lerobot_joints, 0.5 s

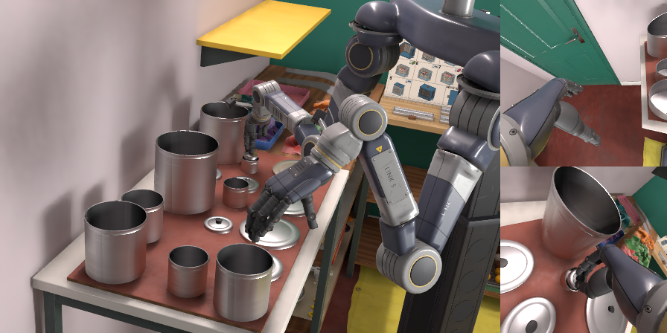R joints 60 21 18 78 -19 -69 24, 186 -671 88, 1 9 -100, -20 -98 -9, 10, tips 14 29 125, 24 52 125, 6 56 126, -10 43 56, -22 42 51. L joints 20 35 -20 121 12 -115 10, 459 202 338, 0 0 -100, -100 0 0, 96, tips 15 12 123, 21 -106 124, 4 -106 125, -13 -107 122, -28 -104 102. Torso joints 729. Base. Camera 896 1106 910, -34 -84 -42, -94 33 9
{"right_j1.pos": 60.3, "right_j2.pos": 20.9, "right_j3.pos": 18.3, "right_j4.pos": 78.4, "right_j5.pos": -19.2, "right_j6.pos": -69.1, "right_j7.pos": 24.3, "right_grip.pos": 11, "right_thumb_x.pos": 14.3, "right_thumb_y.pos": 29.0, "right_thumb_z.pos": 124.5, "right_index_x.pos": 23.7, "right_index_y.pos": 52.3, "right_index_z.pos": 125.4, "right_middle_x.pos": 6.0, "right_middle_y.pos": 56.0, "right_middle_z.pos": 125.5, "right_ring_x.pos": -9.9, "right_ring_y.pos": 43.0, "right_ring_z.pos": 56.0, "right_little_x.pos": -22.0, "right_little_y.pos": 42.2, "right_little_z.pos": 50.8, "left_j1.pos": 20.1, "left_j2.pos": 34.5, "left_j3.pos": -20.5, "left_j4.pos": 120.7, "left_j5.pos": 12.2, "left_j6.pos": -115.2, "left_j7.pos": 10.0, "left_grip.pos": 100, "left_thumb_x.pos": 15.0, "left_thumb_y.pos": 12.0, "left_thumb_z.pos": 123.1, "left_index_x.pos": 21.1, "left_index_y.pos": -105.7, "left_index_z.pos": 124.2, "left_middle_x.pos": 4.0, "left_middle_y.pos": -106.2, "left_middle_z.pos": 125.3, "left_ring_x.pos": -12.6, "left_ring_y.pos": -106.9, "left_ring_z.pos": 121.5, "left_little_x.pos": -28.2, "left_little_y.pos": -104.4, "left_little_z.pos": 102.2, "t1.pos": 729.0, "forward.pos": 0.0, "left.pos": 0.0, "turn_left.pos": 0.0}

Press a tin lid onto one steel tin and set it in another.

{"right_j1.pos": 60.5, "right_j2.pos": 20.3, "right_j3.pos": 18.6, "right_j4.pos": 75.2, "right_j5.pos": -18.9, "right_j6.pos": -65.5, "right_j7.pos": 25.1, "right_grip.pos": 0, "right_thumb_x.pos": 15.5, "right_thumb_y.pos": 38.8, "right_thumb_z.pos": 122.3, "right_index_x.pos": 22.3, "right_index_y.pos": 47.4, "right_index_z.pos": 123.5, "right_middle_x.pos": 5.9, "right_middle_y.pos": 51.6, "right_middle_z.pos": 123.7, "right_ring_x.pos": -10.1, "right_ring_y.pos": 43.2, "right_ring_z.pos": 55.9, "right_little_x.pos": -21.7, "right_little_y.pos": 42.2, "right_little_z.pos": 50.7, "left_j1.pos": 20.1, "left_j2.pos": 34.5, "left_j3.pos": -20.5, "left_j4.pos": 120.7, "left_j5.pos": 12.2, "left_j6.pos": -115.2, "left_j7.pos": 10.0, "left_grip.pos": 100, "left_thumb_x.pos": 15.0, "left_thumb_y.pos": 12.0, "left_thumb_z.pos": 123.1, "left_index_x.pos": 21.1, "left_index_y.pos": -105.7, "left_index_z.pos": 124.2, "left_middle_x.pos": 4.0, "left_middle_y.pos": -106.2, "left_middle_z.pos": 125.3, "left_ring_x.pos": -12.6, "left_ring_y.pos": -106.9, "left_ring_z.pos": 121.5, "left_little_x.pos": -28.2, "left_little_y.pos": -104.4, "left_little_z.pos": 102.2, "t1.pos": 729.0, "forward.pos": -0.1, "left.pos": 0.0, "turn_left.pos": 0.0}
